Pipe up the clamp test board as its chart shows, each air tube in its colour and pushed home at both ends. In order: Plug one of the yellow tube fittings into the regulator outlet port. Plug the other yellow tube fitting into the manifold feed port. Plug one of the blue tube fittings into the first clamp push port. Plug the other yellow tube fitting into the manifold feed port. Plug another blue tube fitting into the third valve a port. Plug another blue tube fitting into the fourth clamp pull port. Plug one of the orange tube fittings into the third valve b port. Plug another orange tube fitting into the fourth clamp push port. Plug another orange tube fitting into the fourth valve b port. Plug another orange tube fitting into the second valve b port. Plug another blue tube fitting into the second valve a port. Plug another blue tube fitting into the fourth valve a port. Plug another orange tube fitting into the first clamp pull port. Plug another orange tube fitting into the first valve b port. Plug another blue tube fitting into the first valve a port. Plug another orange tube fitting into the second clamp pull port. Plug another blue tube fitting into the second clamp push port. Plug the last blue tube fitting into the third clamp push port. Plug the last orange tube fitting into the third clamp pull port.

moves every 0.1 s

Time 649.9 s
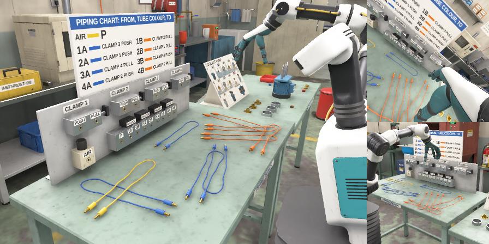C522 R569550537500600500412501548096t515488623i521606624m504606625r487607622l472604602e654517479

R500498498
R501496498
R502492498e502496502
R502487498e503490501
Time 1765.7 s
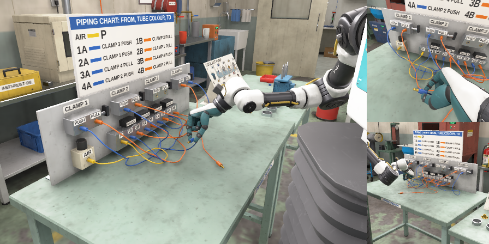C522 R511607473472588463421501562001t517534624i516556625m506545563r490542556l478542551e625567479

R500494510500520500500
R500494511500519500500
R499494511500519500500
R499494511500519499500
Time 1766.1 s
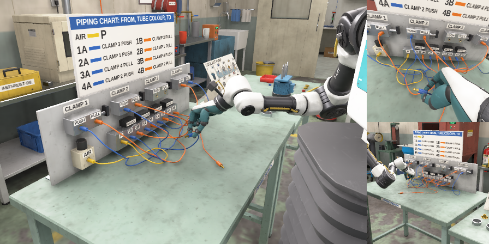C522 R510605478463588471441501581001t517534624i516556625m506545563r490542556l478542551e624573473

R499495511501519499500
R499495511501520500500
R499495511501520500500
R499494511500520500500
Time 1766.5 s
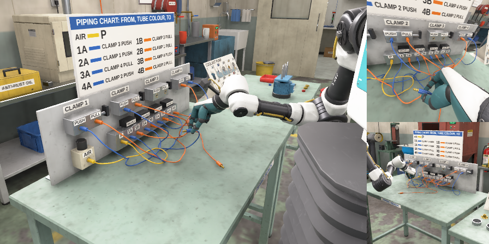C522 R510603484456588483466501594001t517534624i516556625m506545563r490543556l478542551e619581464

R499494511500519499500
R499495512501519499500
R498495512501519499500
R498495512501520500500
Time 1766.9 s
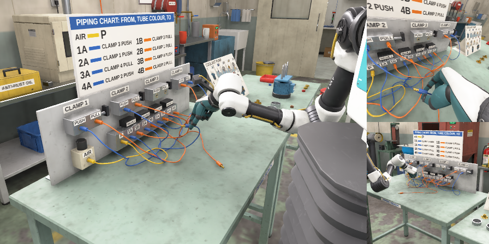C522 R509601489454589496493501600001t517534624i516556625m506545563r490543556l478542551e610586457

R498494512501520500500
R499494513500519500500
R499494514500519500500
R499494514500520500500
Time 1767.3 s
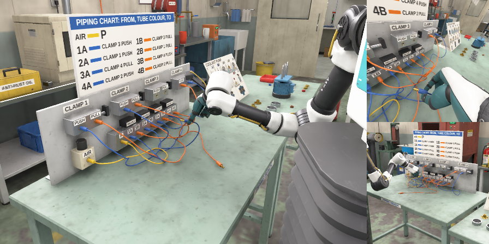C522 R509599496454589508520501598001t517534624i516556625m506545563r490543556l478542551e600588453

R497493514501520499500
R496492515501519499500
R496491515500518500500
R497493510500512500500
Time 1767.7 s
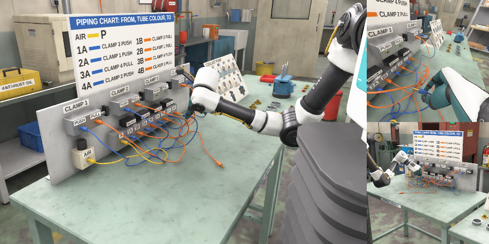C522 R507597503458589520545501589001t517534624i516556625m506545563r490543556l478542551e588587451

hold
hold
hold
hold
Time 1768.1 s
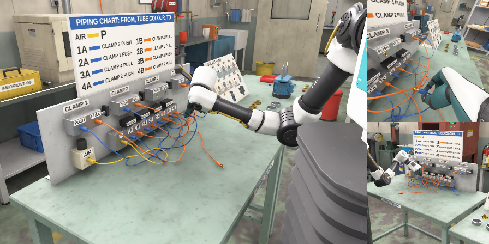C522 R507596503459589521547501588001t517534624i516556625m506545563r490543556l478542551e586586451

hold
R501498499
R502498499
hold
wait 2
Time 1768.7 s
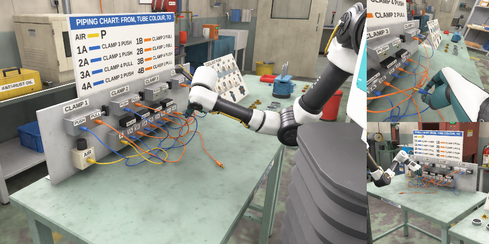C522 R508596503459589521547501588001t517534624i516556625m506545563r490542556l478542551e586586451

R499496503
R497494507500501499500
R495492512500502499500
R494491514499502498500
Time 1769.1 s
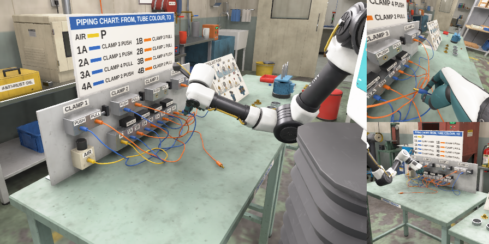C522 R506595507460589521548500588001t517534624i516556625m506545563r490543556l478542551e584585453

R494489516499503498500
R493489517499504497500
R491491516499504497500
R489491515499503498500
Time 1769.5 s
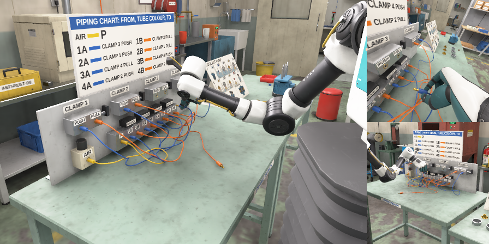C522 R503591514465591521552500585001t517534624i516556625m506545563r490543556l478542551e577580457

R489492514499503498500
R489492514499503498500
R488493514
R488494513500501499500
